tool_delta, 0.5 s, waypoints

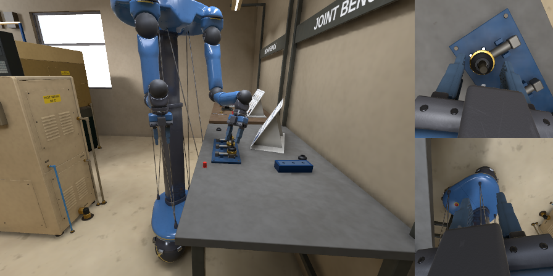R -198 276 794, 0 100 0, -94 0 -34, 38. L 129 314 930, -27 93 -26, -69 1 72, 54. Base. Camera 424, 0 31 95, 100 0 0

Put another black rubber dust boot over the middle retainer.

R500500500 L514500467500500500500 B500500500
